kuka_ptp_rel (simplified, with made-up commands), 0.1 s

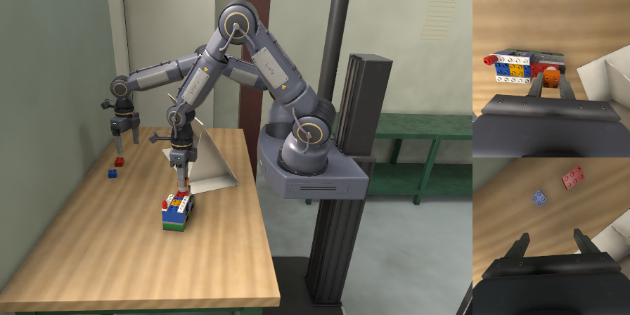R joints -22 79 -37 36 18 73 28, 668 -77 931, 0 0 -100, -38 -92 0, 91. L joints -23 46 -18 107 -14 32 12, 444 137 905, 0 1 -100, -17 -99 -1, 31. Torso joints 590. Base. Camera 347 1070 1439, -7 -90 -43, -100 6 4

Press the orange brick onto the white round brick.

R: PTP_REL {A1 -0.03, A2 -0.03, A3 0.00, A4 0.09, A5 0.00, A6 -0.06, A7 -0.01}
L: GRIP(45.7)
